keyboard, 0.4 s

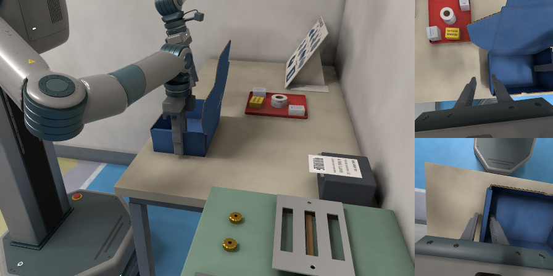R -81 507 835, 0 100 0, 21 0 98, 32. L -52 403 1094, 27 96 -9, -14 -5 -99, 45. Base. Camera 1313, 0 50 87, 100 1 0

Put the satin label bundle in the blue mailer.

R> r45 s1 L> d18 w37 i1 e1 l1 z5
